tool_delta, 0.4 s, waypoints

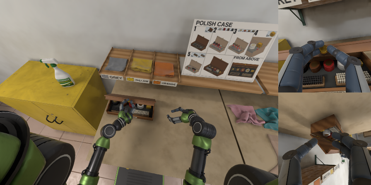R 215 674 320, -58 70 43, -59 0 -81, 33, tips 0 -26 146, 12 25 147, -12 25 147. L -68 637 395, 14 9 99, 96 24 -16, 10, tips 0 14 145, 12 -10 145, -12 -17 147. Base. Camera 1631, 0 80 60, 100 0 0

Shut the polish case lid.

R500500500500500500501t500500500i500500500m500500500 L456510474500500500490t500498499i500500501m500508497 B500500500
